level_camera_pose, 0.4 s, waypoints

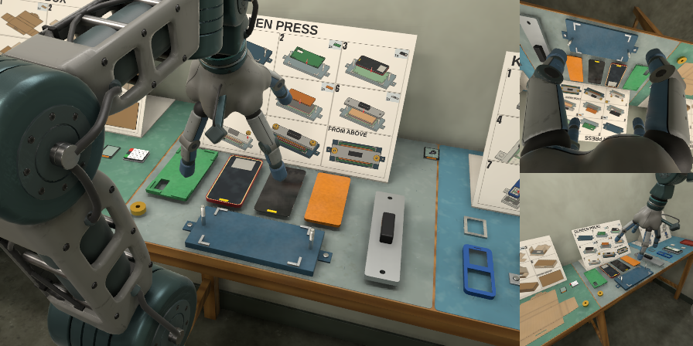R -26 403 640, 9 91 40, -65 -25 72, 160, tips 0 -93 158, 93 0 158, 0 93 158, -93 0 158. Camera 647, 1 60 80, 100 -2 0
R494601410509591540435475572160t500500500i500500500m500500500r500500500

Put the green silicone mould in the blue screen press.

R499603424516583553443463574160
